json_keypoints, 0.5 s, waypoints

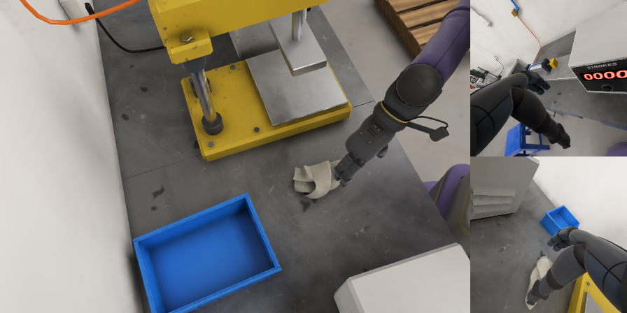R 235 -423 139, 0 0 -100, 87 -49 0, 83, tips 17 -11 104, 26 92 107, 7 92 107. L 348 -41 250, 0 0 -100, -100 0 0, 83, tips 17 11 104, 26 -92 107, 7 -92 107. Camera 618 -421 868, -35 -30 -89, -48 87 -11
{"right": {"points": [235.3, -423.7, 258.6, 190.3, -397.9, 138.9, 279.5, -448.5, 138.4], "thumb": [16.7, -10.8, 104.2], "index": [26.3, 91.8, 106.6], "middle": [7.2, 91.8, 106.6]}, "left": {"points": [347.8, -41.1, 370.2, 296.2, -40.9, 250.4, 398.8, -40.7, 250.1], "thumb": [16.8, 10.8, 104.2], "index": [26.3, -91.8, 106.5], "middle": [7.2, -91.8, 106.5]}}

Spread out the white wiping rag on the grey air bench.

{"right": {"points": [185.6, -506.5, 230.7, 160.5, -461.9, 110.7, 209.0, -552.4, 110.8]}, "left": {"points": [347.7, -41.2, 370.2, 296.2, -41.1, 250.3, 398.8, -40.9, 250.2]}}
